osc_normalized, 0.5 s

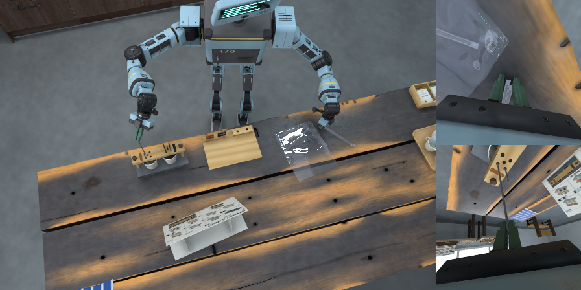R 650 -492 1119, 63 -31 -72, 44 90 0, 5. L 392 539 773, 0 0 -100, -79 62 0, 19. Base. Camera 1390 -88 2741, -40 0 -92, -1 100 0

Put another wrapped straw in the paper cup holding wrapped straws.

[0.003, -0.002, -0.045, 0.000, 0.000, 0.000, 1.00, 0.043, 0.049, -0.001, 0.000, 0.000, 0.000, 0.89, 0.000, 0.000, 0.000]
